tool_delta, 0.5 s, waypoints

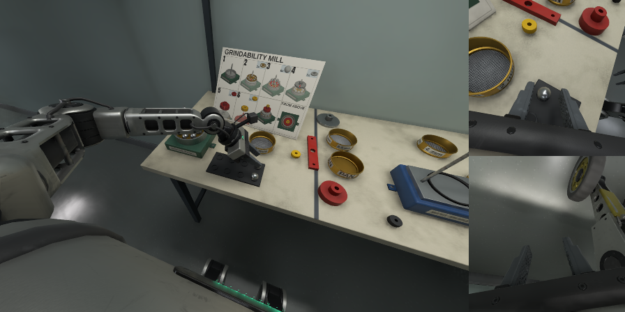R 328 785 -134, -4 98 20, -98 0 -19, 50. L 77 414 344, 66 75 -2, -2 -1 -100, 40. Base. Camera 1273, 0 76 65, 100 0 0

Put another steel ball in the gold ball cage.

R500500500 L486500527 B500500500
